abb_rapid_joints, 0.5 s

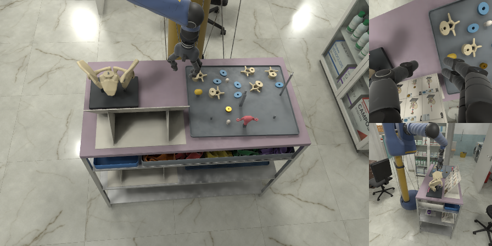R joints 11 92 -35 134 -73 -12 98, 372 -527 1045, -6 1 -100, 84 54 -5, 58, tips 0 -41 177, 15 39 178, -15 39 178. Torso joints 938. Base. Camera 1033 -1203 2159, -34 38 -86, 66 75 6
MoveAbsJ [10.9,92.4,-35.2,133.7,-72.9,-12.0,97.9], vmax, fine, tool0;
g_MoveTo 57.8;
Set_thumb [0.0,-41.0,176.6];
Set_index [15.2,39.2,178.0];
Set_middle [-15.2,39.3,178.2];
Set_torso [938.3];
Set_base [0.0,0.0,0.0];

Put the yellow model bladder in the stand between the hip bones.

MoveAbsJ [15.7,76.7,-35.0,126.8,-83.2,-21.7,94.1], vmax, fine, tool0;
g_MoveTo 57.9;
Set_thumb [0.0,-41.1,176.6];
Set_index [15.2,39.2,177.9];
Set_middle [-15.2,39.4,178.1];
